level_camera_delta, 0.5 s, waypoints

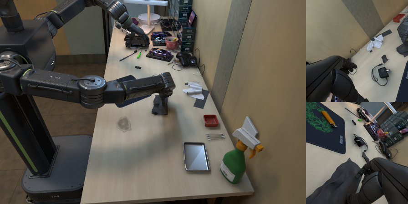R 53 669 806, 6 100 0, 5 0 100, 24, tips 12 14 104, 13 64 105, 5 37 62, -8 34 55, -18 33 50. L -77 490 1047, 0 100 0, -100 0 -7, 81, tips 13 10 103, 18 -89 104, 3 -90 105, -11 -90 102, -24 -88 86. Camera 696, 0 64 77, 100 0 0

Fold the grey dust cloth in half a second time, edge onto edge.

R499516500500500500501t500500500i500500500m500500500r500500500l500500500 L500500499
